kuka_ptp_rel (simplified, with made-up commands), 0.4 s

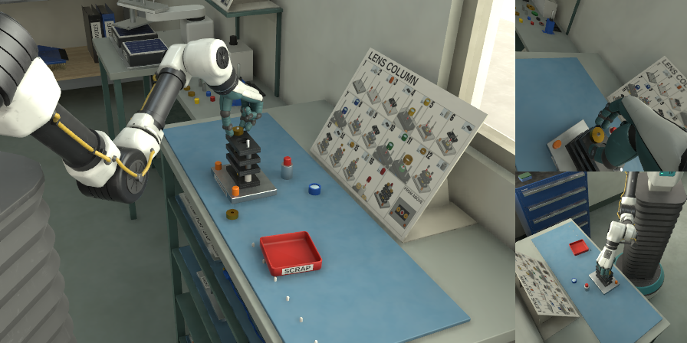R joints 31 4 85 -9 -82 20, 588 -299 1009, 0 1 -100, 92 -39 0, 34, tips 15 22 124, 24 71 125, 6 71 125, -10 40 66, -21 39 59. Torso joints 459. Base. Camera -526 -709 1593, 82 27 -51, 31 -95 1

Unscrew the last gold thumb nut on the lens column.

PTP_REL {A1 10.27, A2 -6.25, A3 -21.95, A4 -24.30, A5 -11.88, A6 46.90}
GRIP(24.8)
SET_thumb({thumb_x -0.1, thumb_y 4.9, thumb_z 0.0})
SET_index({index_x 0.1, index_y -3.9, index_z 0.1})
SET_middle({middle_x 0.0, middle_y -5.7, middle_z -0.1})
SET_little({little_x 0.2, little_y -0.1, little_z 0.9})
